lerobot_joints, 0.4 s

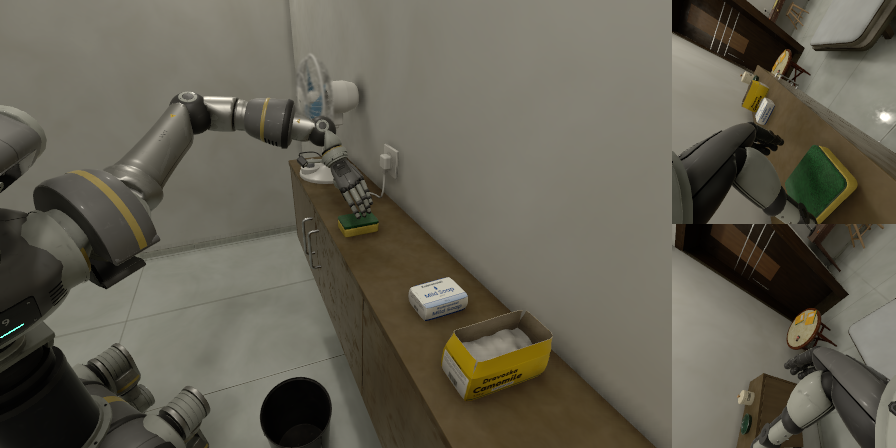R joints 32 60 72 134 -87 88 -58, 492 -380 304, 67 74 -2, 66 -61 -43, 81, tips 13 -10 103, 18 89 104, 3 90 105, -11 90 102, -24 88 86. L joints 79 122 -63 92 -30 54 84, 474 618 75, 24 23 -94, -70 71 -1, 81, tips 13 11 103, 18 -88 104, 3 -89 105, -11 -90 102, -23 -88 86. Torso joints 117. Camera 790 -53 457, -41 76 -51, 89 46 -3
{"right_j1.pos": 32.2, "right_j2.pos": 60.4, "right_j3.pos": 71.8, "right_j4.pos": 133.6, "right_j5.pos": -86.7, "right_j6.pos": 87.7, "right_j7.pos": -58.3, "right_grip.pos": 100, "right_thumb_x.pos": 12.5, "right_thumb_y.pos": -10.4, "right_thumb_z.pos": 103.3, "right_index_x.pos": 17.8, "right_index_y.pos": 89.0, "right_index_z.pos": 104.3, "right_middle_x.pos": 3.3, "right_middle_y.pos": 89.6, "right_middle_z.pos": 105.3, "right_ring_x.pos": -10.6, "right_ring_y.pos": 89.9, "right_ring_z.pos": 102.2, "right_little_x.pos": -23.7, "right_little_y.pos": 87.8, "right_little_z.pos": 85.8, "left_j1.pos": 79.3, "left_j2.pos": 121.7, "left_j3.pos": -63.2, "left_j4.pos": 91.6, "left_j5.pos": -29.9, "left_j6.pos": 53.6, "left_j7.pos": 84.4, "left_grip.pos": 100, "left_thumb_x.pos": 12.6, "left_thumb_y.pos": 10.5, "left_thumb_z.pos": 102.9, "left_index_x.pos": 17.6, "left_index_y.pos": -88.5, "left_index_z.pos": 104.4, "left_middle_x.pos": 3.0, "left_middle_y.pos": -89.5, "left_middle_z.pos": 105.2, "left_ring_x.pos": -10.6, "left_ring_y.pos": -90.3, "left_ring_z.pos": 102.3, "left_little_x.pos": -23.1, "left_little_y.pos": -87.9, "left_little_z.pos": 85.7, "t1.pos": 117.2}

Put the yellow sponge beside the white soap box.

{"right_j1.pos": 32.2, "right_j2.pos": 60.5, "right_j3.pos": 71.8, "right_j4.pos": 133.7, "right_j5.pos": -86.7, "right_j6.pos": 87.7, "right_j7.pos": -58.2, "right_grip.pos": 100, "right_thumb_x.pos": 12.5, "right_thumb_y.pos": -10.3, "right_thumb_z.pos": 103.3, "right_index_x.pos": 17.8, "right_index_y.pos": 89.0, "right_index_z.pos": 104.3, "right_middle_x.pos": 3.3, "right_middle_y.pos": 89.6, "right_middle_z.pos": 105.3, "right_ring_x.pos": -10.6, "right_ring_y.pos": 89.9, "right_ring_z.pos": 102.2, "right_little_x.pos": -23.7, "right_little_y.pos": 87.8, "right_little_z.pos": 85.8, "left_j1.pos": 79.6, "left_j2.pos": 121.9, "left_j3.pos": -64.1, "left_j4.pos": 90.8, "left_j5.pos": -29.6, "left_j6.pos": 54.3, "left_j7.pos": 83.4, "left_grip.pos": 100, "left_thumb_x.pos": 12.6, "left_thumb_y.pos": 10.6, "left_thumb_z.pos": 102.8, "left_index_x.pos": 17.5, "left_index_y.pos": -89.2, "left_index_z.pos": 104.5, "left_middle_x.pos": 3.1, "left_middle_y.pos": -89.6, "left_middle_z.pos": 105.2, "left_ring_x.pos": -10.5, "left_ring_y.pos": -89.5, "left_ring_z.pos": 102.3, "left_little_x.pos": -23.1, "left_little_y.pos": -87.9, "left_little_z.pos": 85.8, "t1.pos": 117.3}
